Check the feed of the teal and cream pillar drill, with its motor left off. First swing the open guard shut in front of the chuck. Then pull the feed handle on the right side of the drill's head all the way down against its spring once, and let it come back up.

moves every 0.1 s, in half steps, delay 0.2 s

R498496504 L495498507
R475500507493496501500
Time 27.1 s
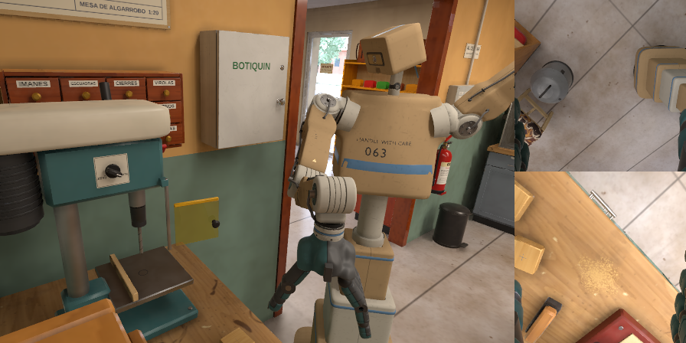C519 R539625401501600500599500487156t500404681i543593684m514593684r486593684l457593684e539583480 L761508442500600499401500514156t500597680i543407683m514407683r486407683l457407683e727474513

R440504514480490501500
R412502531474486500500
R405490544472486500500
R411476555472486500500
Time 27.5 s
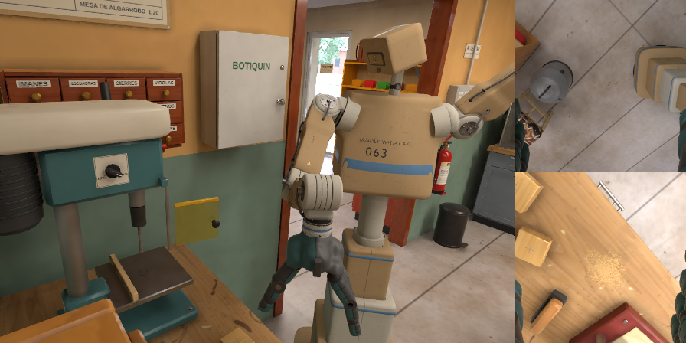C519 R529625403500599489600499493156t500404681i543593684m514593684r486593684l457593684e530590488 L761508442499600500401499514156t500597680i543407683m514407683r486407683l457407683e727474512

R421464565474488500500
R432456569477488500500
R439450571480490501500
R443448573482490499500
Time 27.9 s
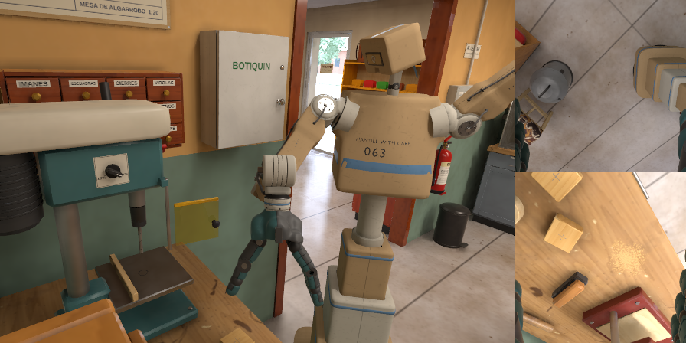C519 R510617417502595468600499504156t500404681i543593684m514593684r486593684l457593684e509595508 L761508442499600500401499514156t500597680i543407683m514407683r486407683l457407683e727474512

R447444575482490499500
R451444577484492500500
R456444573486492498500
R461448567489492499500
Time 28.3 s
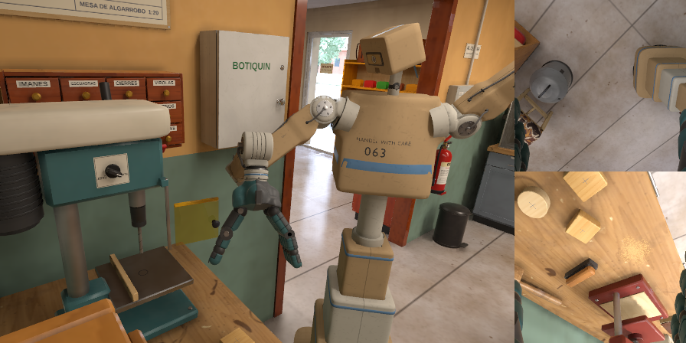C519 R501607431503590457599501510156t500404681i543593684m514593684r486593684l457593684e486584533 L760508442499600500401499514156t500597680i543407683m514407683r486407683l457407683e727474512

R467450562489494499500
R478460546492496499500
R490478523
hold
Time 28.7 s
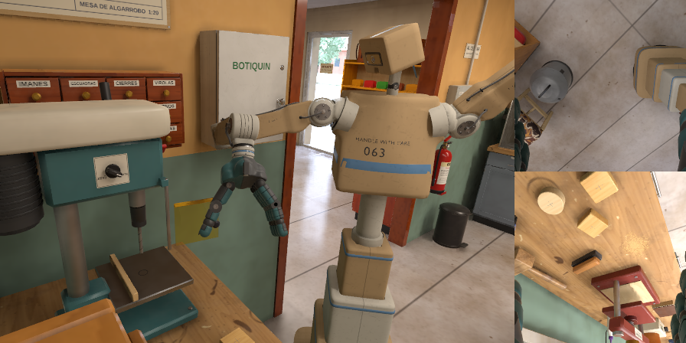C519 R494598443505587450599502514156t500404681i543593684m514593684r486593684l457593684e472557555 L760508443499600500401500514156t500597680i543407683m514407683r486407683l457407683e727474511

hold
L500498503
R498496507
R494494512501498504500
